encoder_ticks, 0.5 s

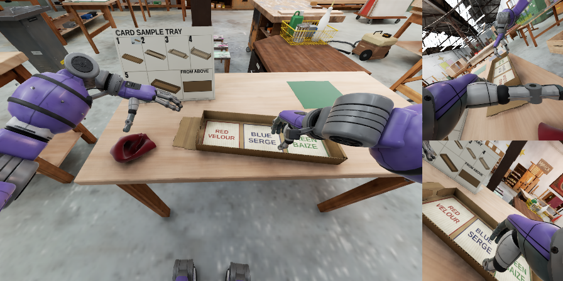R joints 93 68 -73 136 42 -75 67, 462 -197 928, 7 0 -100, 100 6 7, 44, tips 15 17 124, 21 76 126, 4 77 125, -12 77 122. L joints 77 47 -34 80 105 -81 -62, 548 208 931, 4 -26 -97, -17 95 -26, 96, tips 112 12 63, 24 -125 114, 4 -131 118, -15 -128 112. Torso joints 401. Base. Camera 171 4 1274, 62 3 -78, 4 -100 0
3111,2821,1221,3595,2526,1199,2813,44,15,17,124,21,76,126,4,77,125,-12,77,122,2927,2579,1658,2954,3238,1130,1343,96,112,12,63,24,-125,114,4,-131,118,-15,-128,112,401,0,0,2048

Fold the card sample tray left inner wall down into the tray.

3110,2822,1221,3593,2526,1201,2812,44,15,17,125,21,77,126,4,77,125,-12,77,122,2928,2578,1657,2953,3237,1130,1343,96,120,5,41,24,-128,112,4,-132,118,-14,-128,113,401,1,37,2048
